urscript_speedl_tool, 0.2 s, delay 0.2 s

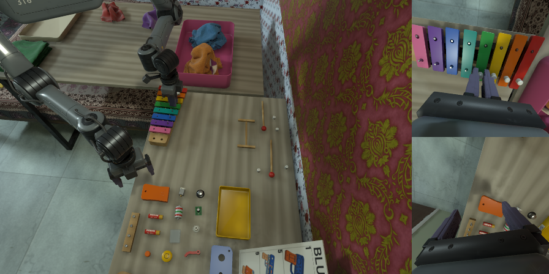R -233 712 315, 0 100 0, 91 0 41, 94. L -140 750 671, 0 100 0, 16 0 99, 12. Base. Camera 1618, 0 84 55, 100 0 0

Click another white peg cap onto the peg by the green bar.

speedl(in_tool([0.000, 0.000, 0.000, 0.00, 0.00, 0.00]), a=5) # right
rq_move(0) # right
speedl(in_tool([-0.002, 0.000, 0.001, 0.00, 0.00, 0.00]), a=5) # left
rq_move(255) # left
set_base([0.000, 0.000, 0.00])
